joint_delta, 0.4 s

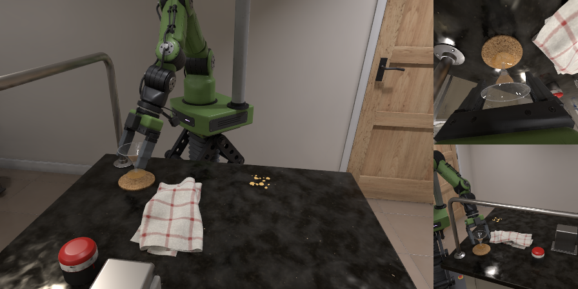R joints -39 44 9 102 23 8 26, 446 298 978, 50 8 -86, -17 99 0, 81. Torso joints 278. Camera 683 976 1340, -55 -72 -42, -79 61 1

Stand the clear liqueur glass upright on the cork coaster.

R500524499502499472507494
